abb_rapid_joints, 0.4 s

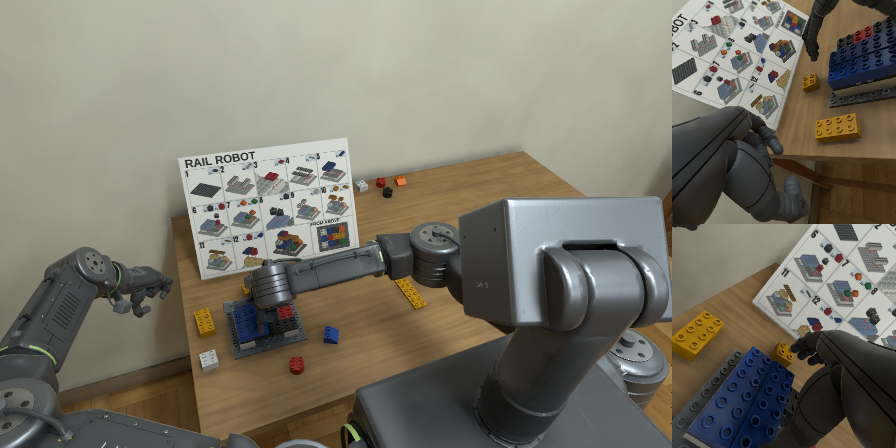R joints 82 -8 -95 77 44 -80 94, 525 172 68, 3 8 -100, 100 -3 3, 81, tips 13 -22 97, 17 100 97, 4 101 99, -11 101 95, -24 98 78. L joints 96 64 -106 76 123 -53 -50, 573 364 100, 0 0 -100, -64 77 0, 16, tips 14 -20 91, 14 -59 92, 5 -37 63, -8 -34 55, -18 -33 50. Torso joints 636. Base. Camera -58 247 789, 70 -31 -64, -37 -93 4
T_ROB_R: MoveAbsJ [82.3,-7.9,-95.1,76.7,44.3,-80.0,94.1], vmax, fine, tool0;
T_ROB_R: g_MoveTo 80.6;
T_ROB_R: Set_thumb [12.6,-21.8,96.9];
T_ROB_R: Set_index [17.5,100.0,97.4];
T_ROB_R: Set_middle [3.8,101.1,99.0];
T_ROB_R: Set_ring [-10.7,101.3,95.3];
T_ROB_R: Set_little [-23.7,97.6,78.2];
T_ROB_L: MoveAbsJ [95.8,63.9,-105.8,76.1,123.0,-53.3,-50.3], vmax, fine, tool0;
T_ROB_L: g_MoveTo 15.7;
T_ROB_L: Set_thumb [14.4,-19.6,90.6];
T_ROB_L: Set_index [13.9,-59.2,91.6];
T_ROB_L: Set_middle [5.3,-36.6,62.5];
T_ROB_L: Set_ring [-8.4,-33.9,55.5];
T_ROB_L: Set_little [-18.1,-32.9,50.3];
Set_torso [636.3];
Set_base [0.0,0.0,0.0];

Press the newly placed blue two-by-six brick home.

T_ROB_R: MoveAbsJ [82.4,-14.0,-93.9,57.4,48.0,-75.4,80.3], vmax, fine, tool0;
T_ROB_R: Set_index [17.4,100.1,97.4];
T_ROB_R: Set_middle [3.8,101.1,98.9];
T_ROB_R: Set_ring [-10.6,100.9,95.9];
T_ROB_R: Set_little [-23.7,97.9,78.2];
T_ROB_L: MoveAbsJ [95.8,63.9,-105.8,76.2,123.0,-53.3,-50.2], vmax, fine, tool0;
T_ROB_L: Set_thumb [14.4,-19.3,91.2];
T_ROB_L: Set_index [14.0,-58.5,91.5];
T_ROB_L: Set_middle [5.3,-36.5,62.8];
T_ROB_L: Set_ring [-8.4,-33.9,55.9];
T_ROB_L: Set_little [-17.9,-32.9,50.6];
